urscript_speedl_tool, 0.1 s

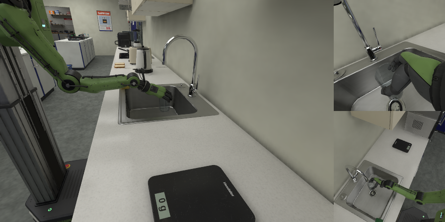R -5 353 883, 33 67 67, 90 0 -44, 60, tips 15 9 125, 21 83 125, 4 86 125, -13 81 122. Camera 1288, 1 46 89, 100 -3 0

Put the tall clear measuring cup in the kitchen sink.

speedl(in_tool([-0.091, -0.042, 0.169, 0.08, 0.00, -0.08]), a=5)
rq_move(135)
set_thumb([0.000, 0.000, 0.000])
set_index([0.000, 0.000, 0.000])
set_middle([0.000, 0.000, 0.000])
set_ring([0.000, 0.000, 0.000])
